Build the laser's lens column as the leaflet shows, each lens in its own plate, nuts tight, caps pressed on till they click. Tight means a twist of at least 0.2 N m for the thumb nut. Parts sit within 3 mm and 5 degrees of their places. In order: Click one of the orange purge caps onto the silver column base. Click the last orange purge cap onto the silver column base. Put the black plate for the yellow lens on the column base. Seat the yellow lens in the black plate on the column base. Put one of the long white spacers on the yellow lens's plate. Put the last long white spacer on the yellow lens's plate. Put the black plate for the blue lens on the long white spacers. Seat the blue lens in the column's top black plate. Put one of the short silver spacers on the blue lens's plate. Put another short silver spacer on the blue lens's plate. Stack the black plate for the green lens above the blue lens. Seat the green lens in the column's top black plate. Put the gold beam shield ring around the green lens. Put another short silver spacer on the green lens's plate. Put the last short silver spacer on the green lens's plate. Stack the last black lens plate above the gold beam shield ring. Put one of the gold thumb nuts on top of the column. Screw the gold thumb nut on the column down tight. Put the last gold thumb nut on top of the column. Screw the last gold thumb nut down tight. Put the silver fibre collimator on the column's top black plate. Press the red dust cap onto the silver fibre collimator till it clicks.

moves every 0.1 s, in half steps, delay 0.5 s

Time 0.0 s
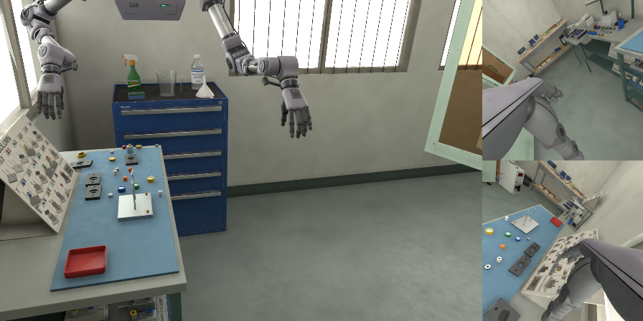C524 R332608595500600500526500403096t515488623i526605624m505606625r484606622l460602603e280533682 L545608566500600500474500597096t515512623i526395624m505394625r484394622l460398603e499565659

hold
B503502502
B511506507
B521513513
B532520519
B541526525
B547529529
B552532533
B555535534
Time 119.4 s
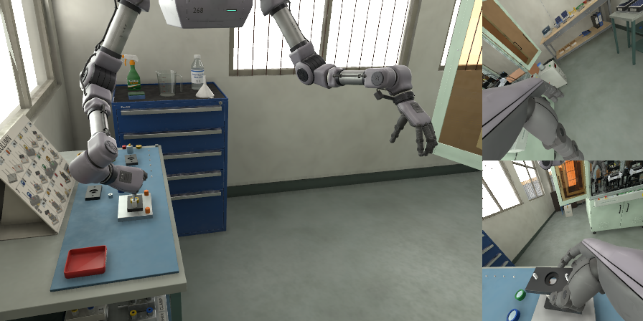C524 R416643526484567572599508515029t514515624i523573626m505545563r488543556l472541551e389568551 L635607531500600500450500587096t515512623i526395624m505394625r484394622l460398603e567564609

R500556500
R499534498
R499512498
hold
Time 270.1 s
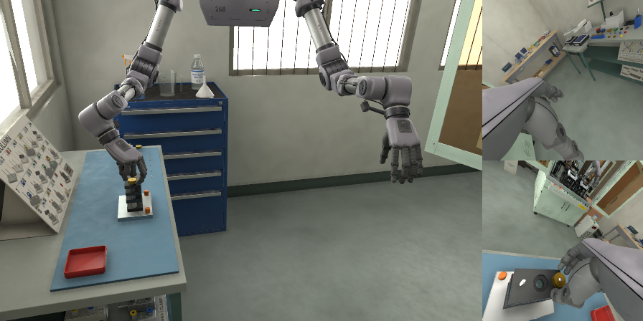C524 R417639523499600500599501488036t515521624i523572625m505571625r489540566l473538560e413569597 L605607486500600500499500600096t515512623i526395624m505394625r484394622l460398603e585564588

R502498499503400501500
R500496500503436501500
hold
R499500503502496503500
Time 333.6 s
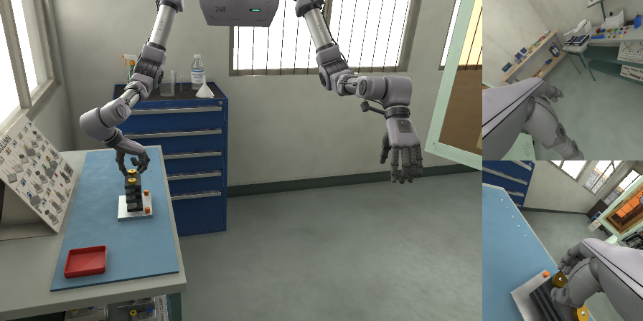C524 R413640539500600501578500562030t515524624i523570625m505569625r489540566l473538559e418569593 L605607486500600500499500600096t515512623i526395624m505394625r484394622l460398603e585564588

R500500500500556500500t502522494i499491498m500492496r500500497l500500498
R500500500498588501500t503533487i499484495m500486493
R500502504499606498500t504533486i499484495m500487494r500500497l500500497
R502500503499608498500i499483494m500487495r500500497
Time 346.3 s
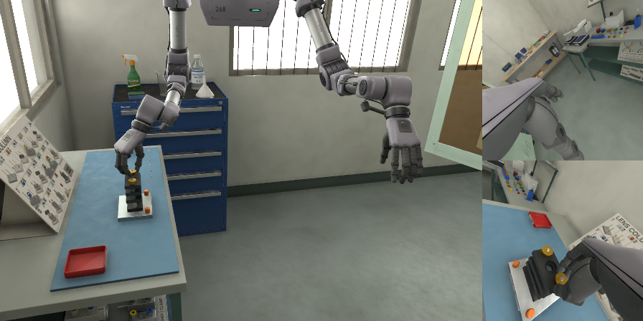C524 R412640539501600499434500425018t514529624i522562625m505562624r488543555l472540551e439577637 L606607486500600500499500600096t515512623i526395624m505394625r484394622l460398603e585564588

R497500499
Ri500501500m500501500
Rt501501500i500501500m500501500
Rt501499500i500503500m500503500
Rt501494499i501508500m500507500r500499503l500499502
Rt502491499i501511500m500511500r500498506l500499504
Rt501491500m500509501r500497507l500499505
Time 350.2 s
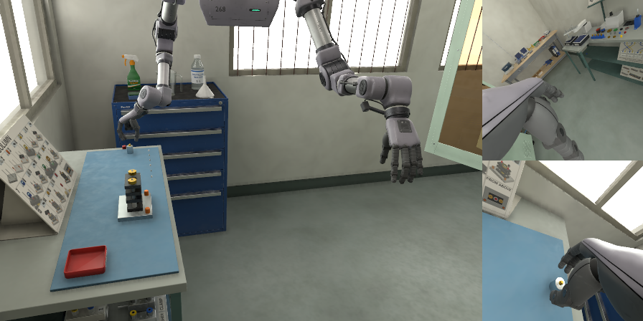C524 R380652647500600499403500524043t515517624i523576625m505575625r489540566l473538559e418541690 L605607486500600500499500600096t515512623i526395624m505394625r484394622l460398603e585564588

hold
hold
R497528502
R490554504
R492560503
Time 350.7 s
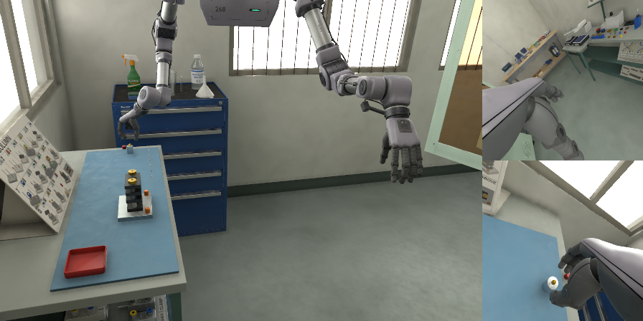C524 R379652649500600500403500526043t515517624i523576625m505575625r489540566l473538559e418540690 L605607486500600500499500600096t515512623i526395624m505394625r484394622l460398603e585564588

R496546500
R498528501
hold
hold
hold
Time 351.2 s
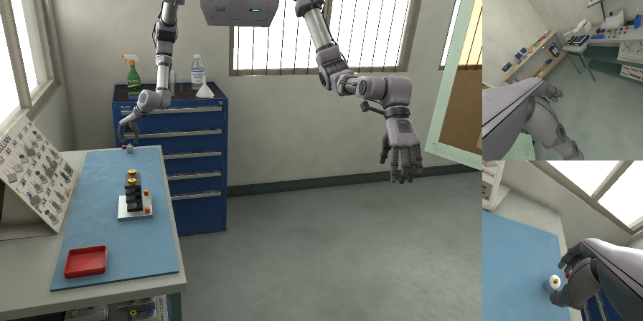C524 R378661649500600500403500526043t515517624i523576625m505575625r489540566l473538559e419546686 L605607486500600500499500600096t515512623i526395624m505394625r484394622l460398603e585564588

Rt500502500i500499501m500498500
Rt500505500i500496500m500495500
Rt500505500m500495500
Rt500505500i499494500m500495500
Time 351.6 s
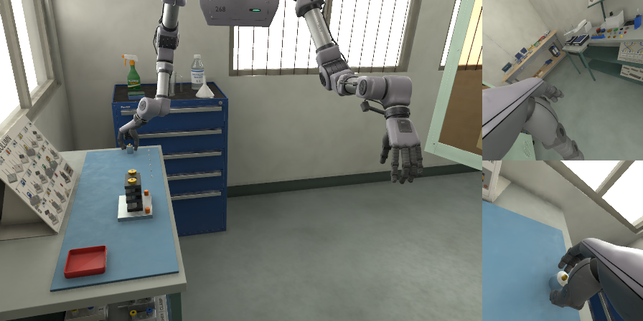C524 R378665649500600500403500526043t515518624i523576625m505575625r489540566l473538559e420549684 L605607486500600500499500600096t515512623i526395624m505394625r484394622l460398603e585564588

Rt500504500m500495500
Rt500504500i500496500m500495500
Rt500504500i499495500m500495500
Rt500505500i499495500m500495500
Rt500505500i500495500m500495500
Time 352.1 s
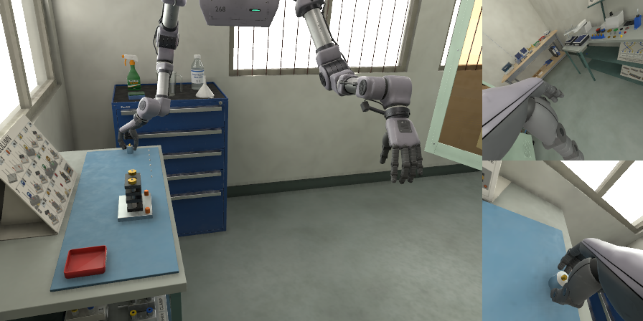C524 R378665649500600500403500526034t515522624i523572625m505570625r489540566l473538559e420549684 L605607486500600500499500600096t515512623i526395624m505394625r484394622l460398603e585564588

Rt500500499i499494500m500499500
Rt500505499i500498500m500497499
Rt501513496i500495498m500494497r500500498l500500498
Rt502521494i499493497m500491496r500500497
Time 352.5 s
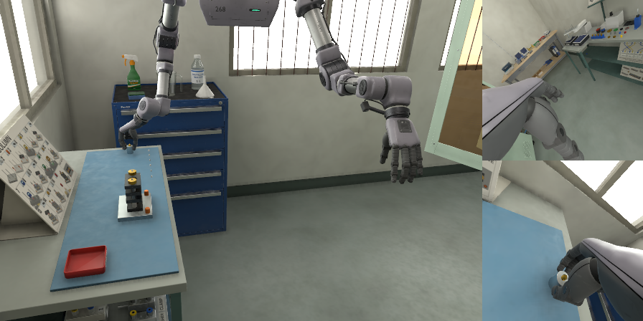C524 R378665649500600500403500526024t515526625i522565626m505564626r489540566l473538559e420549684 L605607486500600500499500600096t515512623i526395624m505394625r484394622l460398603e585564588

Rt502516496i500494498m500493497l500500497
Rt501515496i499493498r500500497
Rt501515496m500492497r500500497l500500498
Rl500500498
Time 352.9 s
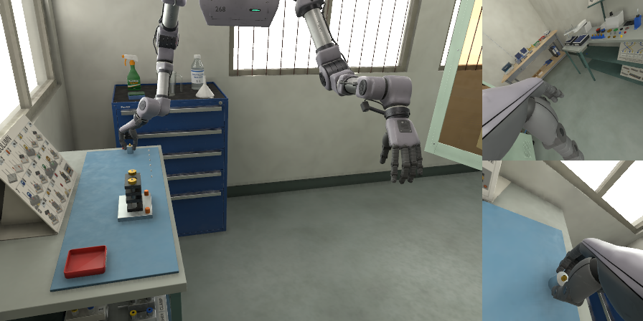C524 R378665649500600500403500526022t515526624i522564626m505563626r489540566l473538559e420549684 L605607486500600500499500600096t515512623i526395624m505394625r484394622l460398603e585564588

Rt501516496r500500497l500500498
Ri499492498l500501498
R500498500t501517495m500491496r500501497l500501498
R500488500l500501498
R501474497t502518495r500501498l500501498
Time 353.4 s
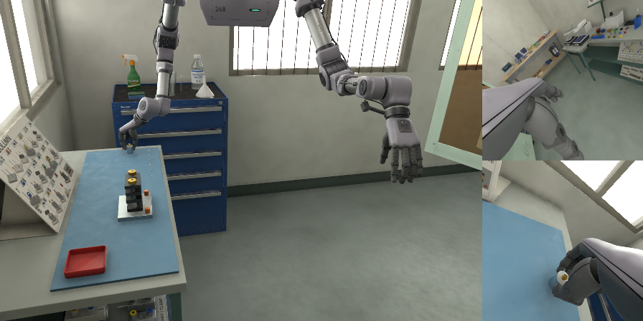C524 R378665649500600500403500526021t515528624i522564625m505563625r489540561l473538555e420549684 L605607486500600500499500600096t515512623i526395624m505394625r484394622l460398603e585564588

R505454478499498498500i499491497r500501498
R514440454497494499500l500501499
R523448427498492501500t502520494m500490496r500501499
R529464411498492501500i499491497r500501500
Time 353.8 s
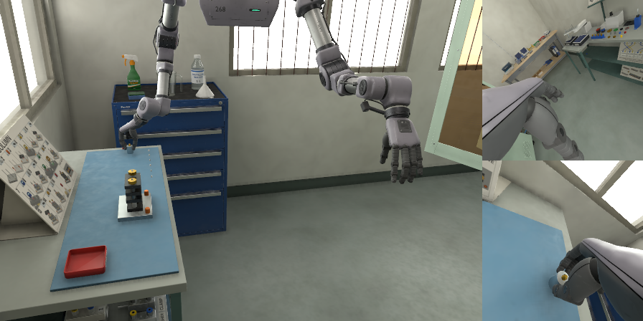C524 R378664649500600500403500526021t515528624i522563625m505563625r488541558l473539553e420548684 L605607486500600500499500600096t515512623i526395624m505394625r484394622l460398603e585564588

R532474400497492499500
R531474398497492499500
R531474398498492501500
R532474400498492501500
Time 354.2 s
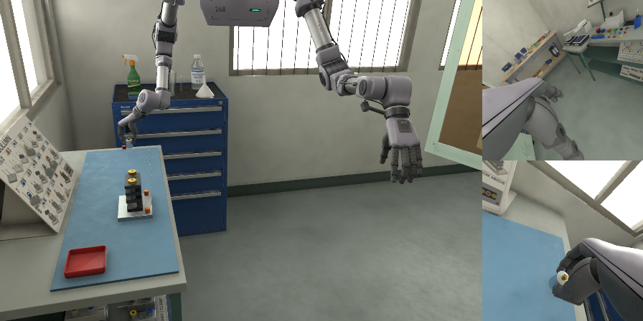C524 R380653641500600499402500522020t515528624i522563625m505563625r488542556l472540551e418544688 L605607486500600500499500600096t515512623i526395624m505394625r484394622l460398603e585564588

R532474400497492499500
R531474398496492500500
R531474398496492500500
R532474400498494501500
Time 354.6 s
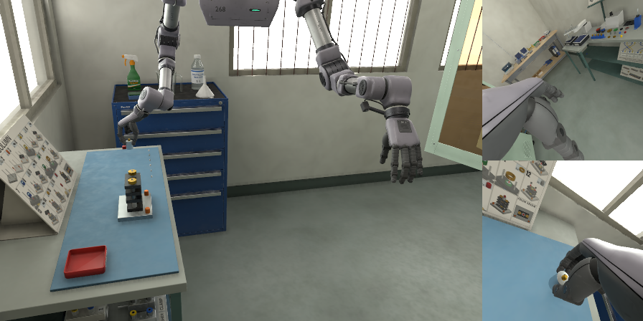C524 R388647617500600497401500516020t515528624i522563625m505563625r488543556l472540551e423552682 L605607486500600500499500600096t515512623i526395624m505394625r484394622l460398603e585564588

R530474401498494501500
R531474398497492499500
R531474403497492499500
R531474403497492499500
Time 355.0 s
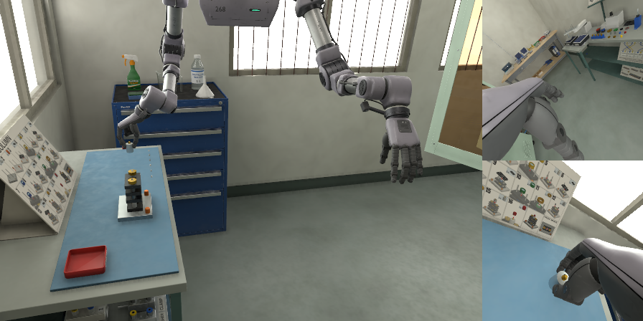C524 R394642598500600495401500511020t515528624i522563625m505563625r488543556l472540551e430562672 L605607486500600500499500600096t515512623i526395624m505394625r484394622l460398603e585564588

R532474400497492499500
R529474399496492500500
R530474401496492500500
R530474401497492499500
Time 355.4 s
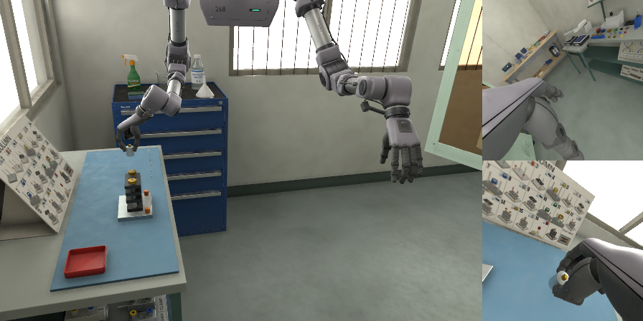C524 R400636577500600494400500506020t515528624i522563625m505563625r488543556l472540551e437571658 L605607486500600500499500600096t515512623i526395624m505394625r484394622l460398603e585564588

R530474401497492499500
R529478404497492499500
R528502416497492499500
R521526432496492500500
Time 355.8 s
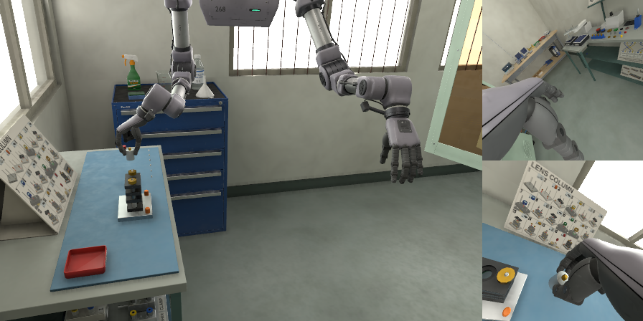C524 R407631556500600492400500500020t515528624i522563625m505563625r488543556l472540551e445577641 L605607486500600500499500600096t515512623i526395624m505394625r484394622l460398603e585564588

R512542462
R503540489
R499526503500500500500
hold
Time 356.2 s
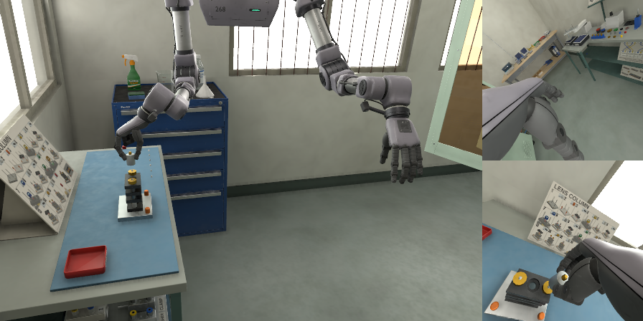C524 R413627536501600490400501494020t515528624i522563625m505563625r488543556l472540551e450578623 L605607486500600500499500600096t515512623i526395624m505394625r484394622l460398603e585564588

R500500500
hold
hold
R500502500
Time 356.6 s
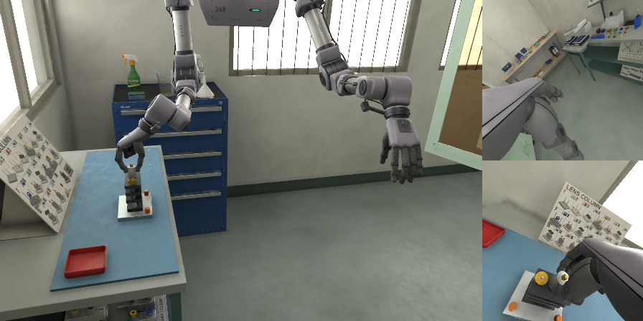C524 R414635531501599489400500492020t515528624i522563625m505563625r488543556l472540551e450578619 L605607486500600500499500600096t515512623i526395624m505394625r484394622l460398603e585564588

R500504500
R500506500502500499500
R500506500
R500506500
R499504503
hold
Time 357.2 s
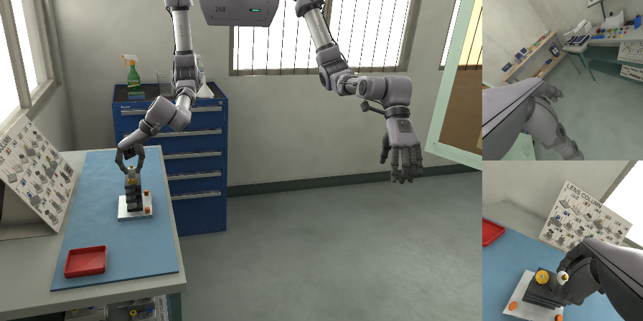C524 R414635531501599489400500492020t515528624i522563625m505563625r488543556l472540551e450578619 L605607486500600500499500600096t515512623i526395624m505394625r484394622l460398603e585564588

R499500503
R500502500503500501500
R501502497510500501500
R501502494515500502500
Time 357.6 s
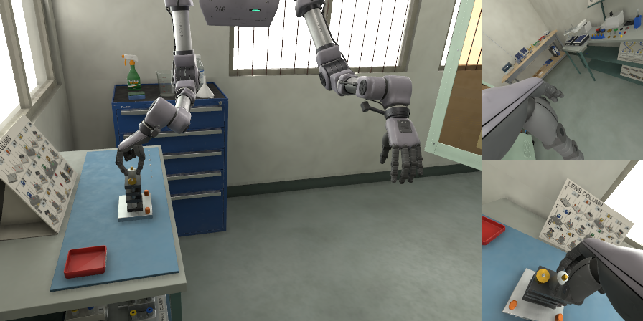C524 R414637531502599490400501492020t515528624i522563625m505563625r488543556l472540551e450578618 L605607486500600500499500600096t515512623i526395624m505394625r484394622l460398603e585564588

R501504494515500502500
R501504494510500501500
hold
hold
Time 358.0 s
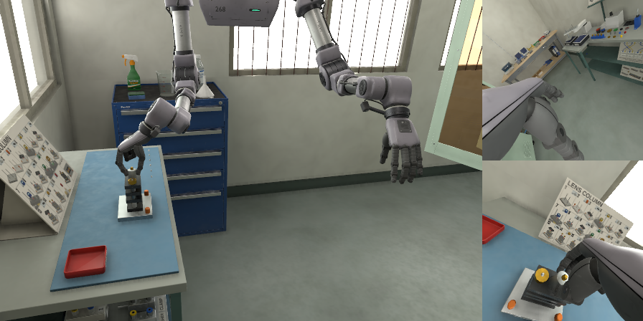C524 R414637531501600493400501492020t515528624i522563625m505563625r488543556l472540551e450578617 L605607486500600500499500600096t515512623i526395624m505394625r484394622l460398603e585564588

hold
Rt501510497i500495498m500495498
Rt499500500i500499500m500499500
Rt500499500i500501500m500501500
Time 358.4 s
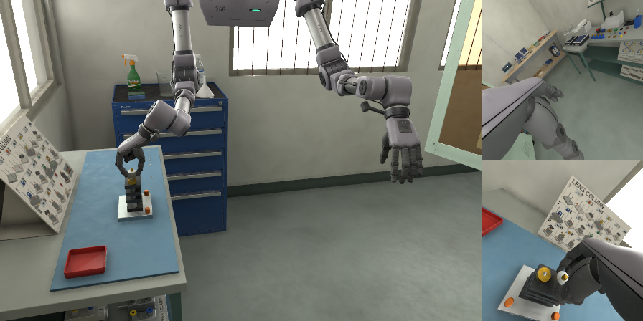C524 R414638530500600500400500492020t515528624i522563625m505563625r488543556l472540551e450577613 L605607486500600500499500600096t515512623i526395624m505394625r484394622l460398603e585564588

hold
Rt501500500i500501500m500501500
Rt500499500i500501500m500501500
Rt500496500i501506500m500505500
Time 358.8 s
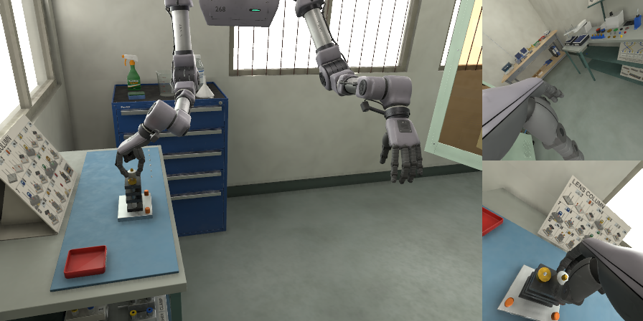C524 R414638530500600500400500492022t515527624i522564625m505564625r488543556l472540551e450577613 L605607486500600500499500600096t515512623i526395624m505394625r484394622l460398603e585564588

Rt500494500i501507500m500507500r500498505l500499504
Rt500496500i500505500r500499505
Rt500499500m500502500r500499505l500499504
Rt500501500r500499505l500499504
Rr500499505l500499504
Rr500499504
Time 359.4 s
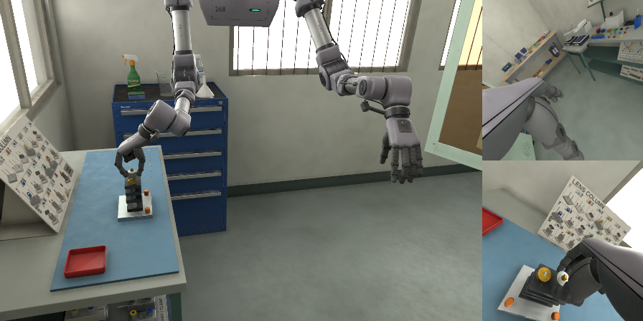C524 R415638530500600500400500492032t515523625i522570625m505569626r488542557l472540552e450577613 L605607486500600500499500600096t515512623i526395624m505394625r484394622l460398603e585564588

hold
hold
hold
R498466501
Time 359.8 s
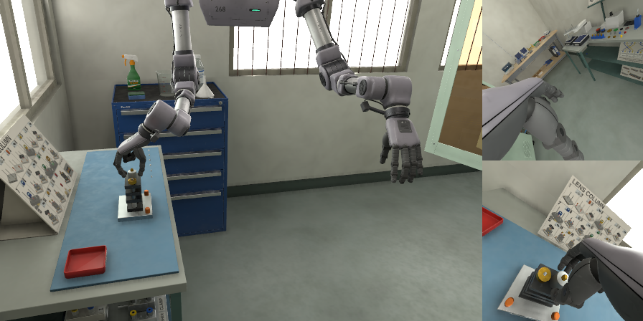C524 R415638530500600500400500492035t515522625i523571625m505571626r489540564l473538558e450577613 L605607486500600500499500600096t515512623i526395624m505394625r484394622l460398603e585564588

R497436507
R487442536500504500500
R476470571500508500500
R468502596500508500500
R464518601500506500500
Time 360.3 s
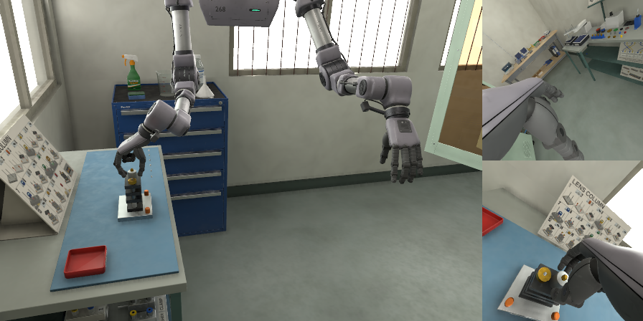C524 R414635531500600500400500492035t515522625i523571625m505571626r489540566l473538559e450578613 L605607486500600500499500600096t515512623i526395624m505394625r484394622l460398603e585564588

R464526601500506500500
R462526602501508502500
R464526601503508501500
R463526603502506499500
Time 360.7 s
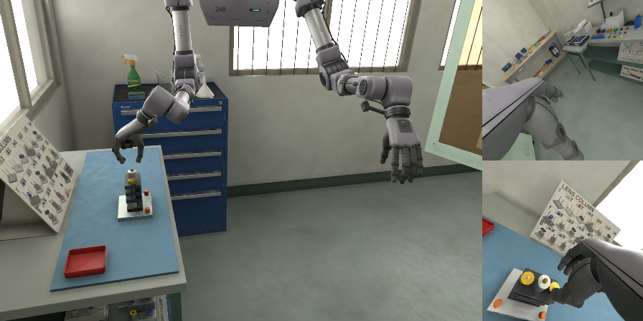C524 R410628543500600500400500496035t515522625i523571625m505571626r489540566l473538559e448578625 L605607486500600500499500600096t515512623i526395624m505394625r484394622l460398603e585564588

R463526603500506500500
R465526602500508500500
R464526601500508500500
R463526603500506500500
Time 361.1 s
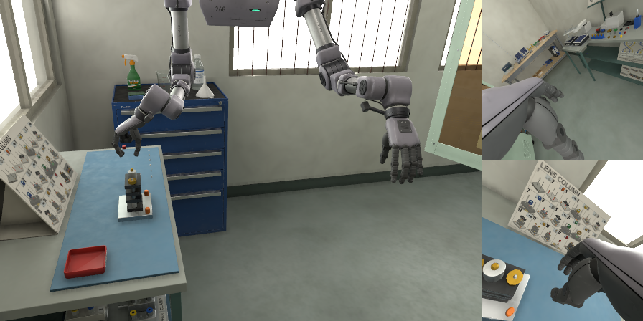C524 R402633565500600500400500501035t515522625i523571625m505571626r489540566l473538559e440576645 L605607486500600500499500600096t515512623i526395624m505394625r484394622l460398603e585564588

R463526603500506500500
R463526603500508500500
R462526604500508500500
R463526606501508502500
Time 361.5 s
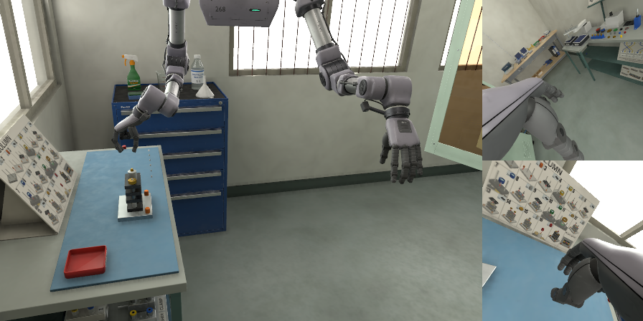C524 R395639586500600500400500506035t515522625i523571625m505571626r489540566l473538559e431568663 L605607486500600500499500600096t515512623i526395624m505394625r484394622l460398603e585564588

R465526602501508502500
R466526599500508500500
R464526601500506500500
R463526603500506500500
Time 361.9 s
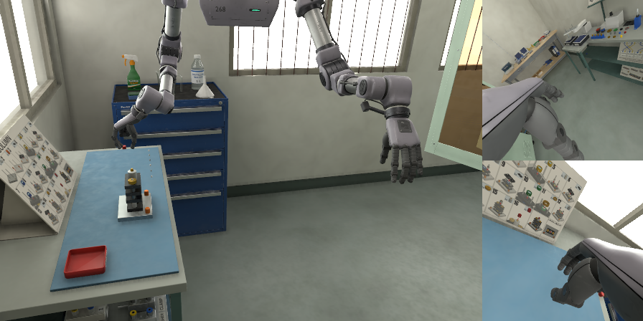C524 R387644608501600500401501511035t515522625i523571625m505571626r489540566l473538559e422557677 L605607486500600500499500600096t515512623i526395624m505394625r484394622l460398603e585564588

R463524603500508500500
R463524603500508500500
R466524599500508500500
R466526599500508500500
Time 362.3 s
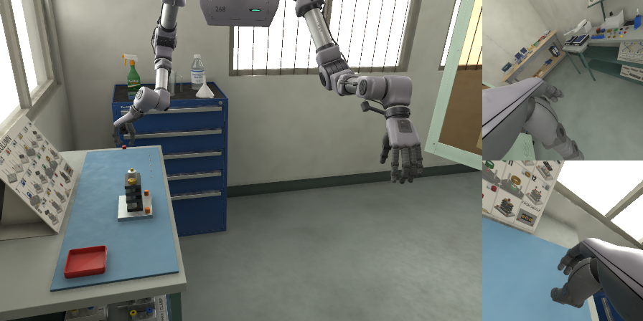C524 R379650630500600500401500517035t515522625i523571625m505571626r489540566l473538559e416547684 L605607486500600500499500600096t515512623i526395624m505394625r484394622l460398603e585564588

R467524594500506500500
R472518576500506500500
R484510546
hold
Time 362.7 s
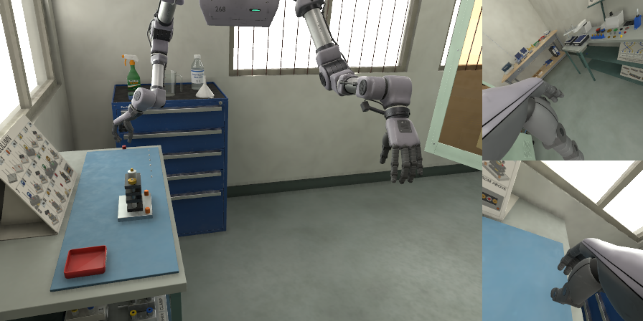C524 R372655651500600499402500522035t515522625i523571625m505571626r489540566l473538559e412540688 L605607486500600500499500600096t515512623i526395624m505394625r484394622l460398603e585564588

hold
hold
hold
R499522494503500501500t500504500i500496500m500496500
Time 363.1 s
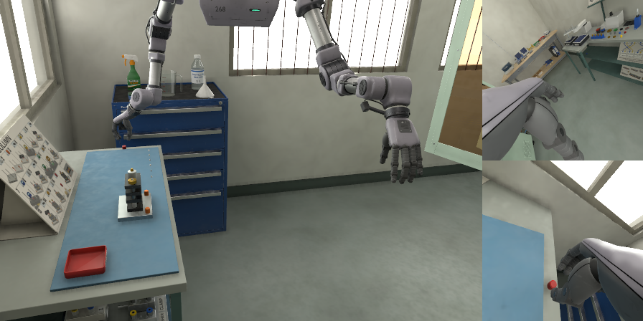C524 R366660668500600499404501526035t515522625i523571625m505571626r489540566l473538559e411539689 L605607486500600500499500600096t515512623i526395624m505394625r484394622l460398603e585564588

R497544488t500504499i500498499m500498499
R499552487t501511498i500495499m500495498r500500498l500500499
R500542496t500502500i500498500m500499500r500500501l500500501
R500524500t500504499i500498500m500497499r500500499l500499500
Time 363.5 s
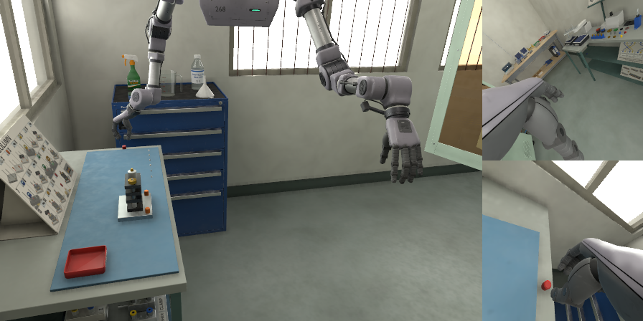C524 R366659668500600499403500526035t515522625i523571625m505571626r489540566l473538559e411539689 L605607486500600500499500600096t515512623i526395624m505394625r484394622l460398603e585564588

Rt499497501i500502501m500501501r500500501l500500501
R500500500i500501500
Rt500497501m500501501
Rt500500501i500498500m500499500
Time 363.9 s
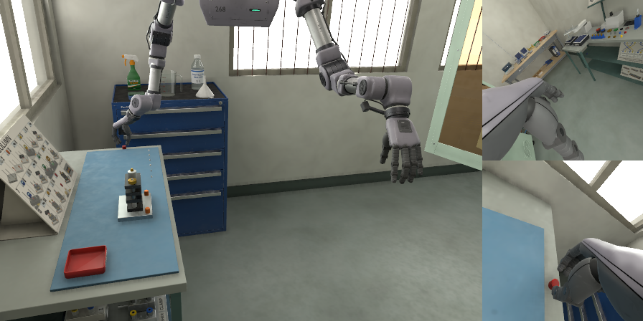C524 R365668666500600500403500526024t515529623i522568625m505567624r489540565l473538559e414548682 L605607486500600500499500600096t515512623i526395624m505394625r484394622l460398603e585564588

Rt500504500i500496500m500495500
Rt500505500
Rt500506500i500495500m500495500
Rt500505500i500496500m500495500
Rt500505500i500496500m500495500
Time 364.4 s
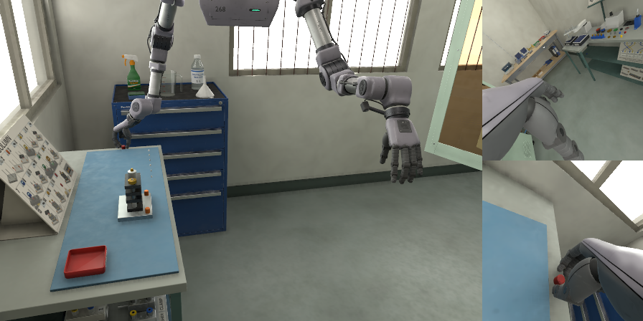C524 R365670666500600501403500526025t515527625i522567625m505567625r489540566l473538560e414549682 L605607486500600500499500600096t515512623i526395624m505394625r484394622l460398603e585564588

Rt500501500i500495500m500495500
Rt500502499i500499500m500499499
Rt501510497i500497499m500496498r500500499l500500499
Rt502520493i500494497m500493496r500500497l500500497
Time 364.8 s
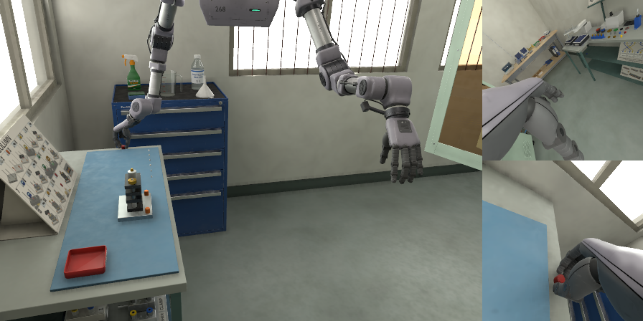C524 R365670666500600501403500526014t515533625i522562625m505561626r489540566l473538560e414549682 L605607486500600500499500600096t515512623i526395624m505394625r484394622l460398603e585564588

Rt503525491i499490496m500489495
Rt502522491i499489496r500500497
Rt501518494i499490497m500490496r500500497l500500498
Rt501514495i499492497m500492496l500500498
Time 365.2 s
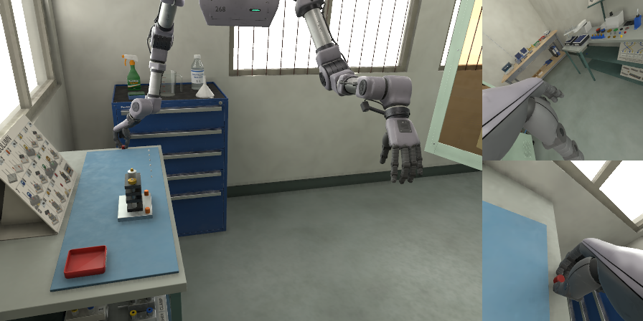C524 R365670666500600501403500526012t515534624i522561625m505560625r489540566l473538559e414549682 L605607486500600500499500600096t515512623i526395624m505394625r484394622l460398603e585564588

Rr500500497l500500498
Rr500501497l500500498
R500490500l500501498
R500474496
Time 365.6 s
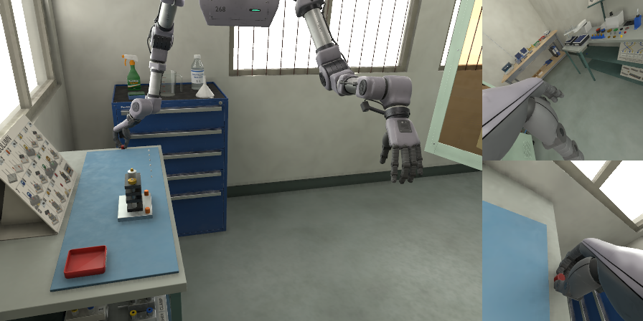C524 R365670666500600501403500526009t515536624i522561625m505560625r489540562l473538556e414549682 L605607486500600500499500600096t515512623i526395624m505394625r484394622l460398603e585564588

R507452477m500492497r500501498l500501498
R518436449500502500500
R529444423500504500500t502516495r500501498l500501498
R536458402t502518493i499491497m500490495r500501499
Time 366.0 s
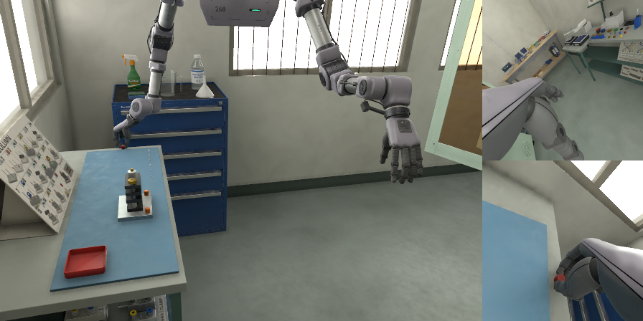C524 R366668665500600501404500526010t515535624i522560625m505560625r488541558l473538553e414548682 L605607486500600500499500600096t515512623i526395624m505394625r484394622l460398603e585564588

R539468393500504500500t502520492i499490497m500489495l500501499
R541468392t502521492i499489497
R540470395500504500500i499489496
R538470396500504500500
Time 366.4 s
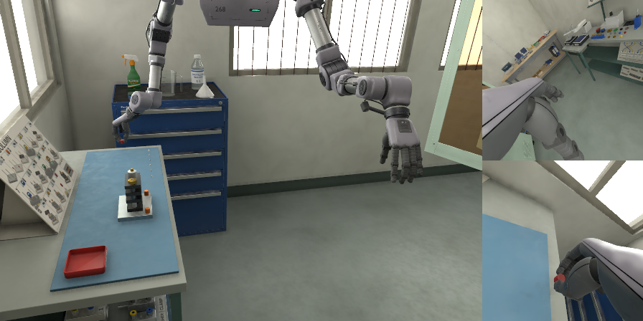C524 R369658656500600501404500528010t515535624i522561625m505560625r488542556l472539552e412541687 L605607486500600500499500600096t515512623i526395624m505394625r484394622l460398603e585564588

R537470394
R537470394500504500500
R539470393
R539468393500504500500t501514495i499492497m500492496
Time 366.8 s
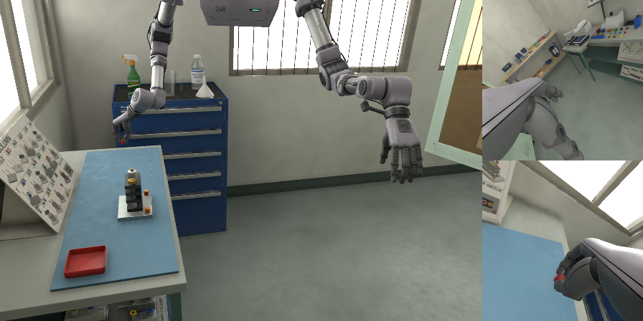C524 R378650631500600501405499531009t515536624i522560625m505560625r488543556l472540551e414547684 L605607486500600500499500600096t515512623i526395624m505394625r484394622l460398603e585564588

R539468393
R537468394500504500500
R539468393500504500500i499493498m500492497
R538470396500504500500
